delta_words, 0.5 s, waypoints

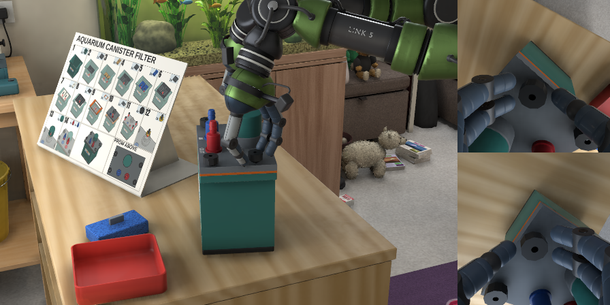R 25 460 1232, 5 99 -14, 68 -13 -72, 32, tips 0 -25 145, 12 24 146, -12 24 146. L 36 463 1055, 7 99 13, -75 14 -64, 33, tips 0 25 145, 12 -25 146, -12 -24 146. Base. Camera 672, -1 40 92, 100 2 0

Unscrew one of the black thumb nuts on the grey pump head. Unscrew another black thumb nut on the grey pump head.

R right 0 cw 45 open 1t500500500i500501500m500500500 L left 2 away 1 cw 45 tipleft 1 open 1t500500500i500500500m500500500
